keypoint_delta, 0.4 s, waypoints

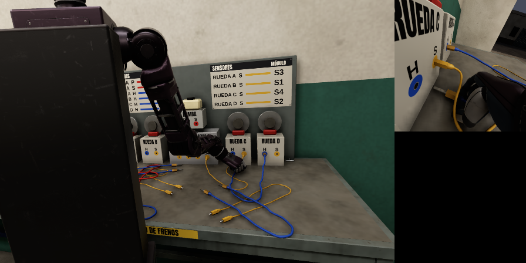R 161 426 974, 22 90 38, 87 0 -49, 2, tips 15 28 89, 16 49 90, 6 36 56, -8 34 51, -18 33 46. Base. Camera 423, -2 22 97, 100 7 0

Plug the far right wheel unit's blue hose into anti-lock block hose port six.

R499502498505500498497500502t501505498i500496499m500500497r500501497l500501497 B500500500
